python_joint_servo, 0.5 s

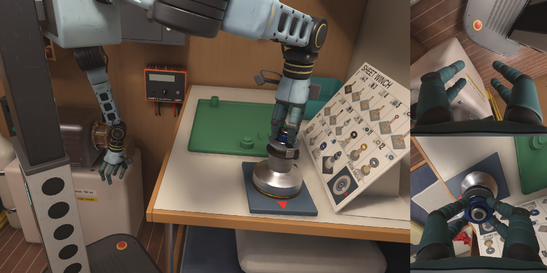R joints 100 102 -114 111 -98 78 165, 337 -487 1047, 0 0 -100, 90 43 0, 25, tips 19 -21 130, 19 20 130, -19 24 131, -19 -25 131. L joints 16 4 -109 15 -97 25 -128, 159 202 575, -20 2 -98, -90 -40 17, 46, tips 19 31 131, 19 -31 131, -19 -31 131, -19 31 131. Torso joints 865. Base. Camera -208 -857 1358, 56 68 -47, 79 -61 5
right.servo_j([1.750, 1.784, -1.991, 1.940, -1.702, 1.360, 2.876])
right.gripper.move(0.025)
right.move_thumb(0.019, -0.021, 0.130)
right.move_index(0.019, 0.020, 0.130)
right.move_middle(-0.019, 0.024, 0.131)
right.move_ring(-0.019, -0.025, 0.131)
left.servo_j([0.278, 0.068, -1.911, 0.269, -1.693, 0.437, -2.234])
left.gripper.move(0.046)
left.move_thumb(0.019, 0.031, 0.131)
left.move_index(0.019, -0.031, 0.131)
left.move_middle(-0.019, -0.031, 0.131)
left.move_ring(-0.019, 0.031, 0.131)
torso.move(0.865)
base.move(0.000, 0.000, 0.000)

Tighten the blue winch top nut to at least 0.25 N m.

right.servo_j([1.743, 1.776, -1.980, 1.933, -1.694, 1.361, 2.713])
right.gripper.move(0.037)
right.move_thumb(0.019, -0.028, 0.130)
right.move_index(0.019, 0.029, 0.130)
right.move_middle(-0.019, 0.030, 0.131)
right.move_ring(-0.019, -0.032, 0.131)
left.servo_j([0.276, 0.063, -1.907, 0.260, -1.689, 0.438, -2.242])
left.gripper.move(0.047)
left.move_index(0.019, -0.031, 0.132)
left.move_middle(-0.019, -0.031, 0.132)
left.move_ring(-0.019, 0.032, 0.132)
base.move(0.000, 0.000, -0.001)
